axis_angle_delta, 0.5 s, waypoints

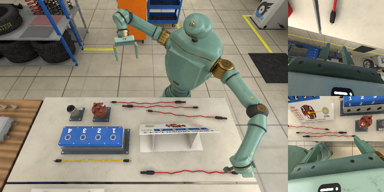R 478 -220 385, 30 44 -85, 82 -57 0, 110. L 423 662 106, -45 44 -78, -71 -71 0, 38. Base. Camera 876 290 957, -39 -36 -84, -68 73 1

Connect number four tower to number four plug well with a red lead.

right position: -0.1 -0.1 0.0
left position: -0.1 -0.1 0.1; rotation: 0.69 -0.68 -0.27 0.1
base: 0.6 1.3 -1.8
